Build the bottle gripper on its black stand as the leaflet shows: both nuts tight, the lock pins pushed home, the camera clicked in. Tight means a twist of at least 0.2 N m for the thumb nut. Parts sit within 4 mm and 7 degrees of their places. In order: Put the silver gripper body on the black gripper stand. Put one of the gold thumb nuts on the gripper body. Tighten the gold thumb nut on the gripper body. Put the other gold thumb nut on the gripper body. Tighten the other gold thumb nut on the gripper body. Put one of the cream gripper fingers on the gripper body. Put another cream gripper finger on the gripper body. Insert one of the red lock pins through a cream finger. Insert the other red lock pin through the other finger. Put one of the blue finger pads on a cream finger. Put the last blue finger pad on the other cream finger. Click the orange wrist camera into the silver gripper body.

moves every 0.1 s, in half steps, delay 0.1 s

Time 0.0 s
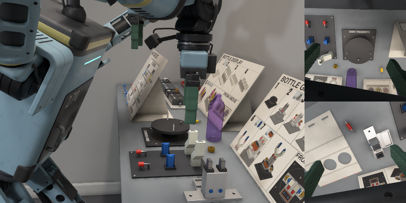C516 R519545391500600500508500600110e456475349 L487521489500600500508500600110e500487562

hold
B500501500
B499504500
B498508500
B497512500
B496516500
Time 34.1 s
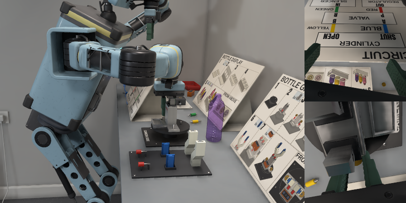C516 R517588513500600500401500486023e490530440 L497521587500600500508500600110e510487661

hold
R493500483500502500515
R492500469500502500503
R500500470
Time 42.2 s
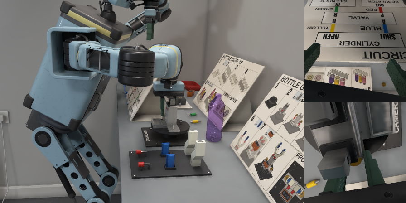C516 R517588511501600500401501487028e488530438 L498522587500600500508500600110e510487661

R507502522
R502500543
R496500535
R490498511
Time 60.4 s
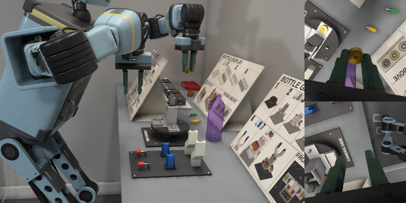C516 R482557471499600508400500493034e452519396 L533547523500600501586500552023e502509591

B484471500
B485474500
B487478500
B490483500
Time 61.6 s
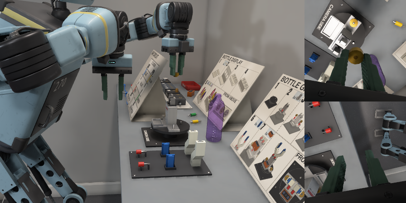C516 R471557455499600508400500493034e442519382 L523547508500600501586500552023e493509577

L508518465494500492500
L514530443489500483500
L517538428485500478500
L515550423485500478500
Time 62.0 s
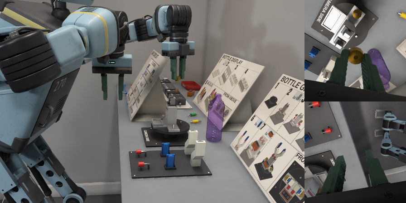C516 R471557455499600508400500493034e442519381 L525552498509599495585495552023e494512572

L510558425487500483500
L499570438497500497500e499530451
L489578454507498511500
L481576476514500520500
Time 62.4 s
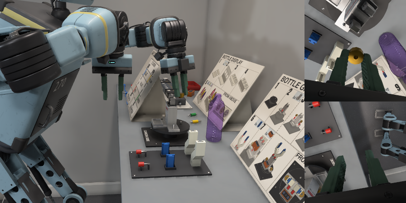C516 R471557455499600508400500493034e442519381 L526566484515598490585492552023e493519561

L475566498517500525500
L481548506513500517500
L489536507507500509500
L497532503
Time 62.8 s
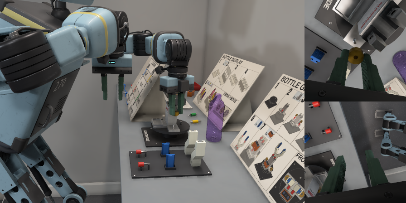C516 R471557455499600508400500493034e442519381 L522578483502600499585499552023e492525555

L499530502
L500518500
hold
hold
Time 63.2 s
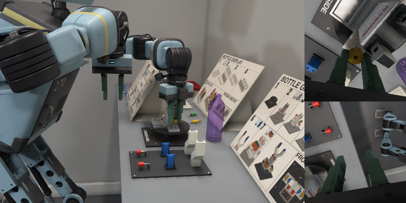C516 R471557455499600508400500493034e442519381 L521584483501600501585499552023e492528554

hold
L500502500
L500506500
L500508500
L500510500
L500510500
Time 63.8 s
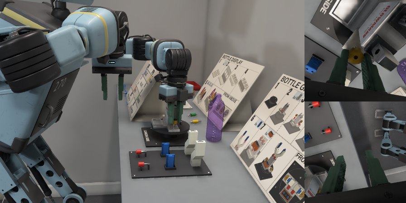C516 R471557455499600508400500493034e442519381 L521585483501600501585499552023e492529554

L499512502
L499512502
L500512500
L498510499e500498500
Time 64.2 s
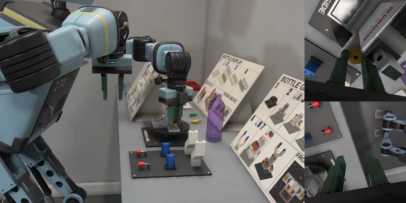C516 R471557455499600508400500493034e442519381 L521587483501600500585499552023e492530555

hold
hold
L497504501499538502500
L496504501499578502500
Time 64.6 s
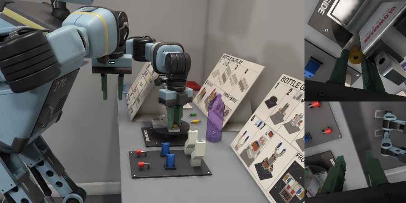C516 R471557455499600508400500493034e442519381 L521588483501600500587499549023e492530555

L496504501500594500500
L496504501500594500500e500498500
L495504502500594500500e500496500
L495506502500580500515
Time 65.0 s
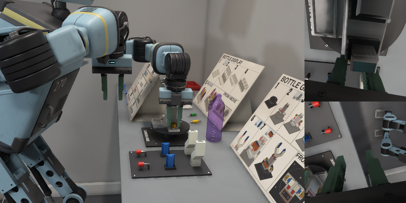C516 R471557455499600508400500493034e442519381 L521588483501600500600499492023e492530555

L497504501502508501507
L502502501502432501500
L503498499500396500500e501496498
L504500499500388500500e502494501
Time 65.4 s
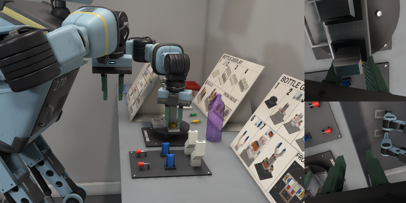C516 R471557455499600508400500493034e442519381 L520588483500600500600500494030e492530555

L506500502500388500500e502496501
L504500501500404500471
L500500500500482500500
L498502499500564500500
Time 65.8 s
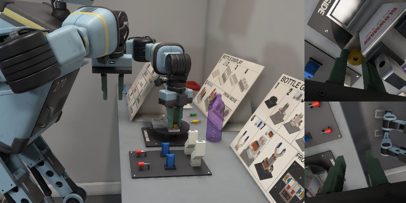C516 R471557455499600508400500493034e442519381 L521589483500600501580500561023e492530555

L496502499500604500500e499500502
L496502499500612500500e499496502
L496502501500614500500e499500502
L496502501500598500514e501502503
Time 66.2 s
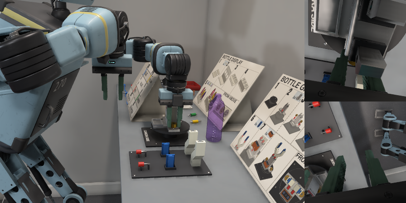C516 R471557455499600508400500493034e442519381 L521589483500600500600500501023e492530555

L498502499500520500507e501502503
L500502500500436500500e500502500
L504496499500394500500e498498499
L506500500500386500500e499498497
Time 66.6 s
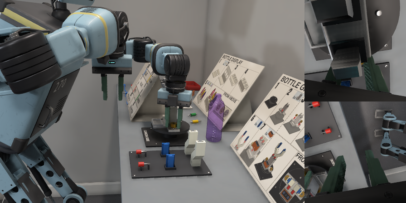C516 R471557455499600508400500493034e442519381 L520589483500600500599500483030e492530555

L504504501500386500500
L502500501500402500471
L499498502500470500500
L500498500500542500500e500496500
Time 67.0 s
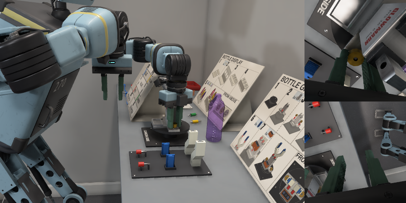C516 R471557455499600508400500493034e442519381 L521589483500600501580500559024e492531555

L498498499500578500500e500494500
L498498499500580500500e500498500
L498498499500550500500
hold
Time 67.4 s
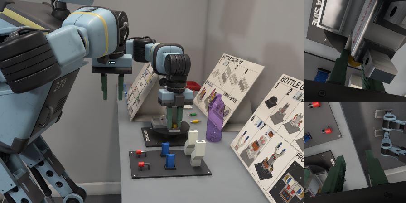C516 R471557455499600508400500493034e442519381 L521589483500600501598500520023e492530555

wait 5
L500496500
hold
hold
L503496514500500500514
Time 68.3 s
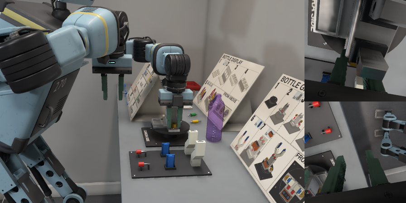C516 R472557455499600508400500493034e442519381 L521589483500600501599499513023e492530555

L503496527500500500503
L496498522
L487502502
L489502477
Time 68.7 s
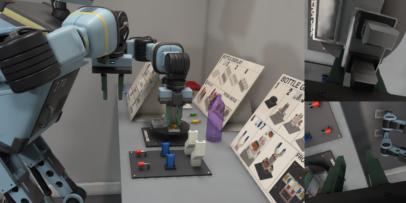C516 R472557455499600508400500493034e442519381 L520588486500600501599500513026e493530558

L496500458
L503500463
L510500484497502501500
L508500520
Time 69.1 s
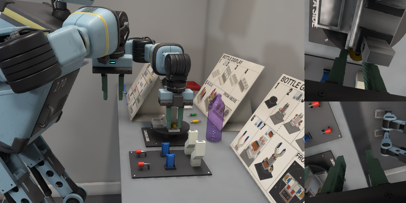C516 R472557455499600508400500493034e442519382 L521588481501600501599499513026e492531552

L503502544e513494547
L494502536
L490502511
L489504477
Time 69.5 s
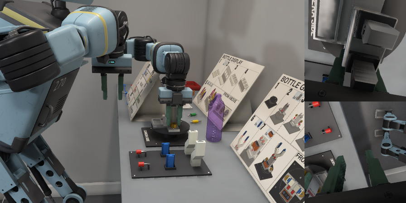C516 R472557455499600508400500493034e442519381 L520588486500600500599500513026e493530558

L494502457
L502502465
L509502486
L508502520
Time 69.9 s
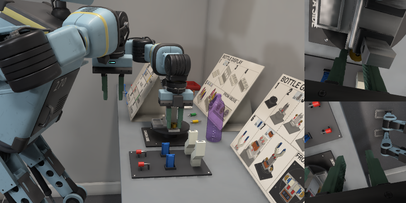C516 R471557455499600508400500493034e442519381 L521589481500600500599500513026e491531552

L505500544
L495500537
L489500513
L492500480
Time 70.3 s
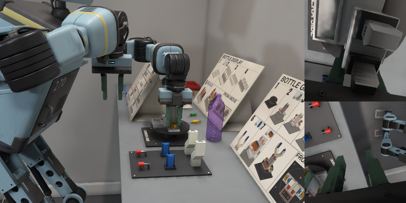C516 R472557455499600508400500493034e442519381 L520589486500600500599500513026e493531559

L496500458
L505498463
L509498486
L509500522e507492522
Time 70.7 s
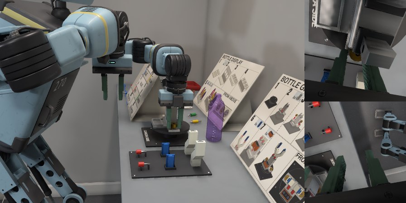C516 R471557455499600508400500493034e442519381 L521589481500600500599500513026e491531552

L505500546
L497500537
L490500511
L491500478
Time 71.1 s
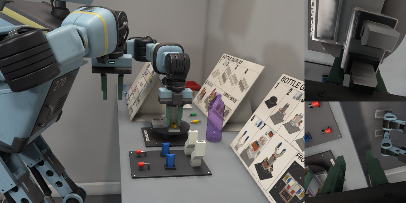C516 R472557455499600508400500493034e442519381 L520589486500600500599500513026e493530558

L496500458
L505500463
L509500486
L507500522
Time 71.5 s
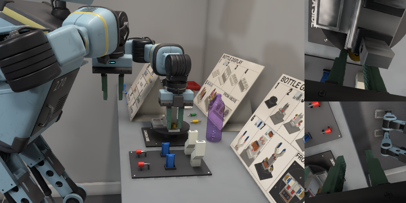C516 R471557455499600508400500493034e442519382 L521589481500600500599500513026e491531552

L503500546
L495500537
L492500512
L491500478
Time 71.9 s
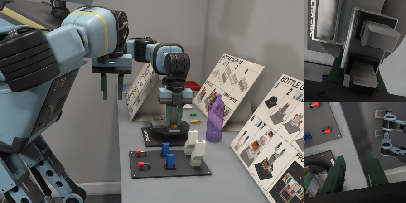C516 R472557455499600508400500493034e442519381 L520589486500600500599500513026e493531558

L495500460e488494455
L506500466e489494460
L510500489
L509502522
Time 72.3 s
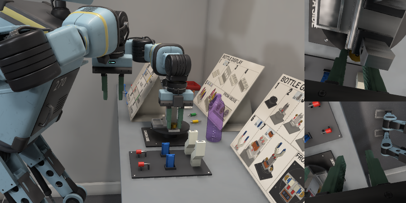C516 R471557455499600508400500493034e442519382 L521589481500600500599500513026e491530552

L503500544
L497500537
L492500512
L493500478
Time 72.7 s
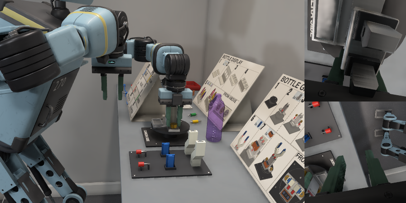C516 R471557455499600508400500493034e442519381 L521589487500600500599500512026e493531559

L495500460
L503500467
L508500488
L508500520
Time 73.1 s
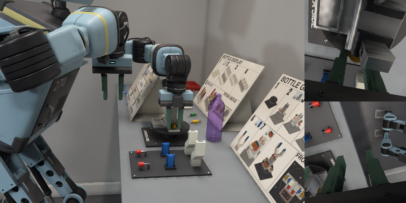C516 R471557455499600508400500493034e442519381 L521589481500600500599500513026e491531552

L503500544
L495500537
L490500511
L491502478e495492477
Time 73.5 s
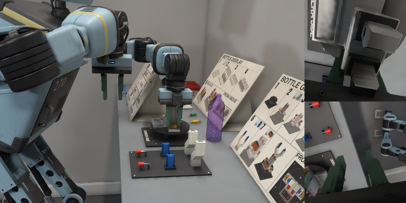C516 R471557455499600508400500493034e442519381 L521589487500600500599500512026e493531559

L493502459
L499500474
L500500500
L499500508
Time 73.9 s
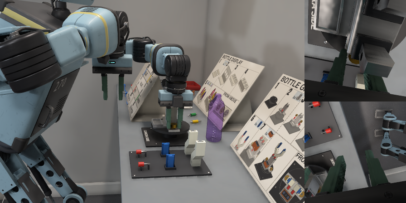C516 R472557455499600508400500493034e442519381 L521589483500600500599500513026e492530554

hold
L499500502
hold
L499500502
L503498514
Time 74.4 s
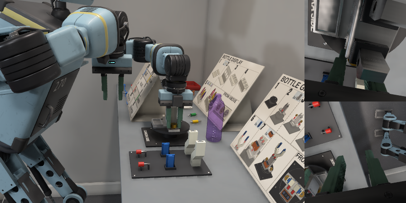C516 R471557455499600508400500493034e442519381 L521589483500600500599500513026e492531555

L506498525
L497498520
L490500505
L489500477502500501500
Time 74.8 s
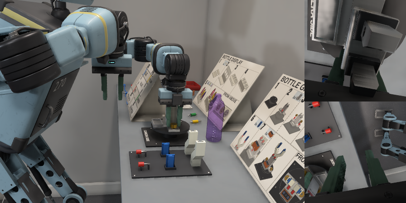C516 R471557455499600508400500493034e442519381 L520589486500600500599500512026e493531559

L496498458
L503498463
L509500486
L506500519
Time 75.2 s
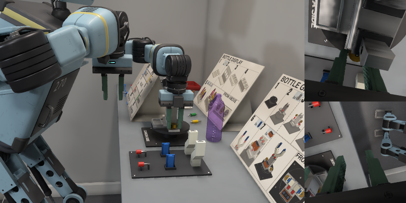C516 R472557455499600508400500493034e442519382 L521589481500600501599500513026e491531552

L503500544
L495500537
L492500512e505492517
L491500478e495492479
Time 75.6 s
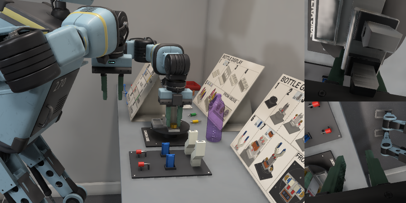C516 R471557455499600508400500493034e442519381 L521589487500600500599500513026e493531558

L494500457
L502498465
L507500486
L508500518
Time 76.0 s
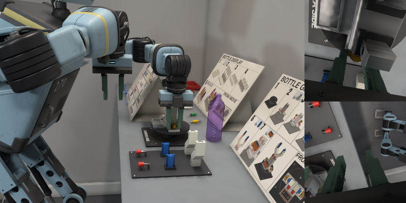C516 R471557455499600508400500493034e442519382 L521589481500600501599500513026e491531552

L504502542
L495502537
L490502511
L491500478
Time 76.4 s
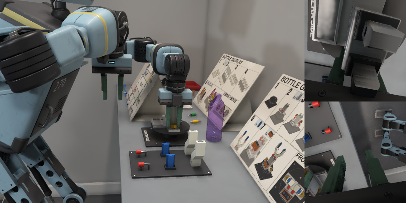C516 R472557455499600508400500493034e442519381 L520589486500600500599500513026e493531558

L496500458
L502498465
L507498487
L508498520
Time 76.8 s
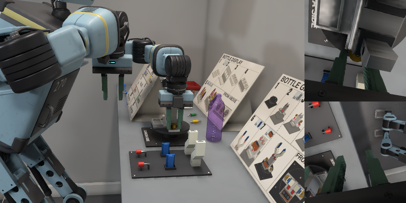C516 R472557455499600508400500493034e442519382 L521589481500600501599500513026e492531552

L504500542e513492547
L494500534
L490498511
L491498478
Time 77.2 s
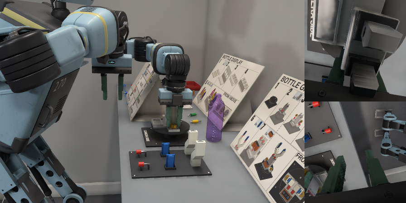C516 R472557455499600508400500493034e442519381 L520589486500600500599500513026e493530558

L496498458
L502498465
L508500488
L506500519
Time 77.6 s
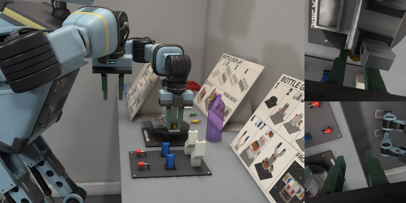C516 R471557455499600508400500493034e442519382 L521589481500600501599500513026e492531552

L502500541
L496500535
L490502511
L491502478
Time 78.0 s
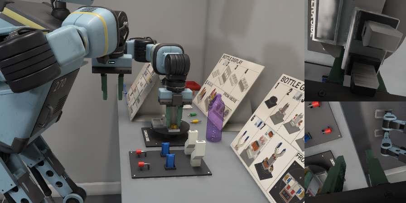C516 R471557455499600508400500493034e442519381 L521589487500600500599500513026e493531558

L495502460
L499502472
L499502497
L499500508
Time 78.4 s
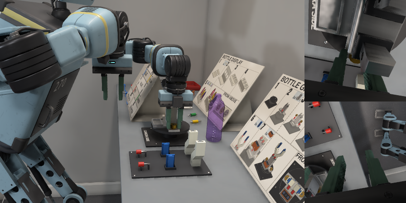C516 R472557455499600508400500493034e442519382 L521590482500600501599500513026e492531553

hold
L500500500
hold
L500500500500506500475
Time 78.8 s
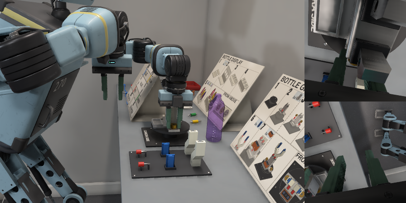C516 R471557455499600508400500493034e442519381 L521590483500600500599500513026e492532554

L498500499500534500500e500492500
L496500499500566500500e500492500
L496500499500582500500e499498502
L496500499500570500507
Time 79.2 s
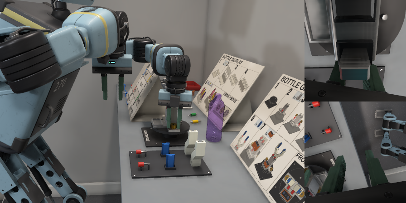C516 R471557455499600508400500493034e442519381 L521590483500600500596500472023e492531555

L498500499500502500500
L500500500500436500500
L504500501500426500500
L504500501500446500500e500494500
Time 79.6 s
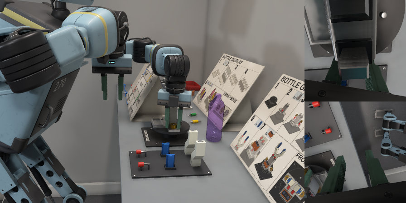C516 R471557455499600508400500493034e442519381 L520590483500600500599500490030e492531555

L502500501500460500500
L500498500500464500500
L500500500500464500500
L502500501500458500500
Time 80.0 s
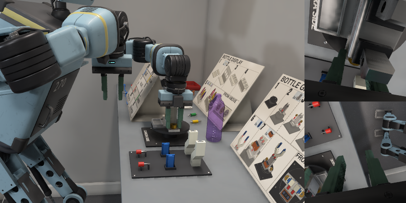C516 R471557455499600508400500493034e442519381 L521589483500600500597500524030e492531555

L504502501500432500500
L504500501500420500470e499496497
L500500500500484500500e499494497
L498500499500564500500e500498500
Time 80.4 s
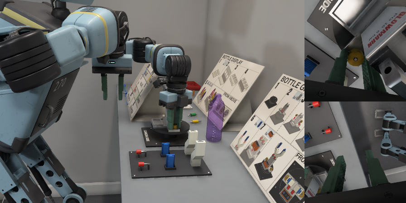C516 R471557455499600508400500493034e442519381 L521590483500600501580500561024e492531555

L496500499500604500500e502502501
L496498499500612500500e502500501
R500500500 L500500500500490500500
hold
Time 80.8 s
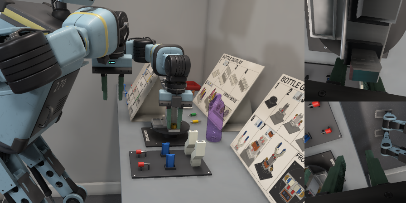C516 R472557455499600508400500493034e442519381 L521590483500600500600500500023e492531555

hold
hold
hold
L498498499500508500500
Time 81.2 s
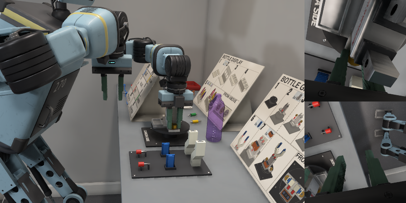C516 R471557455499600508400500493034e442520381 L521590483500600500597500525023e492531555

L498498499500516500500
L496498499500522500500
L496498499500522500500
L496498499500516500500
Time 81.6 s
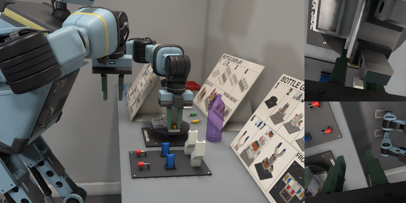C516 R471557455499600508400500493034e442520381 L521590483500600500599500515023e492531555

hold
hold
R517504495499516502513 L499498497500502500515
R538506490499532504500 L499496497500502500511
